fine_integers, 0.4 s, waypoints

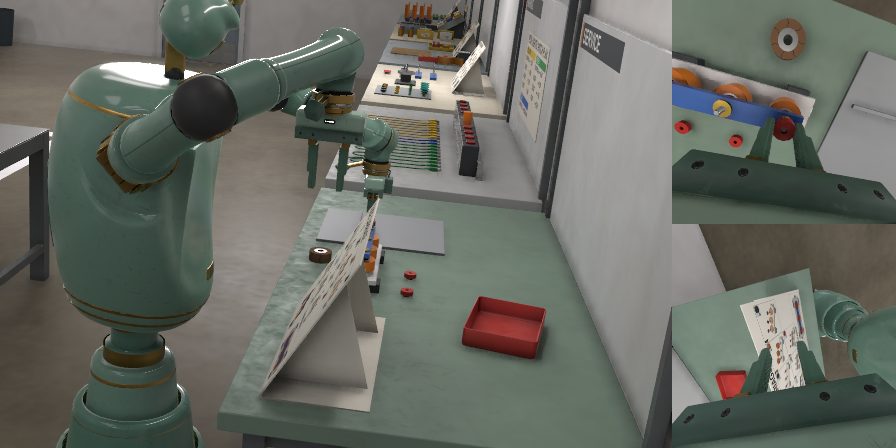R 384 -237 378, 0 0 -100, -100 4 0, 36. L 452 465 109, 0 0 -100, -3 100 0, 27. Base. Camera 490 -1731 769, -5 95 -30, 99 8 9
38408,-23710,37823,-21799,22618,-19,3568,45193,46496,10874,502,-31372,-22,2680,0,0,0

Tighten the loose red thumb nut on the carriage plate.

38368,-23735,37834,-21795,22614,-21,3568,45123,46498,10914,-13375,-28423,27,1864,-3,-4,-1
